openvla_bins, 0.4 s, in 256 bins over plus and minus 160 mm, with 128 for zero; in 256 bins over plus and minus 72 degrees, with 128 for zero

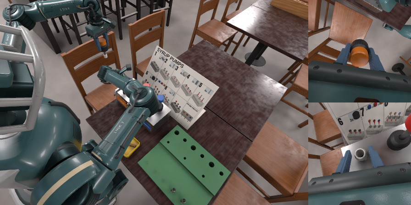R -118 -110 926, 50 11 86, 58 69 -43, 44. L -262 -291 841, -3 59 81, -55 66 -51, 44. Base. Camera 850, 7 -57 -82

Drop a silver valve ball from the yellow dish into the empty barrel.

129 122 120 128 128 128 102 128 128 128 128 128 128 78 128 128 128
